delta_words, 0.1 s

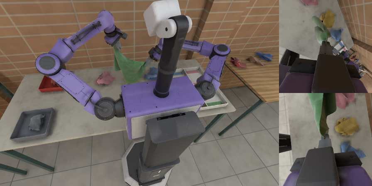R 70 599 805, -59 80 -13, -22 0 98, 2. L -122 445 763, 18 92 35, 60 -39 70, 3. Base. Camera 1667, 2 76 65, 100 -3 0

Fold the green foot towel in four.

R right 27 up 14 near 3 tipaway 1 tipright 6 close 2 L left 3 down 24 near 8 tipnear 6 ccw 6 tipright 5 close 3 B500500500
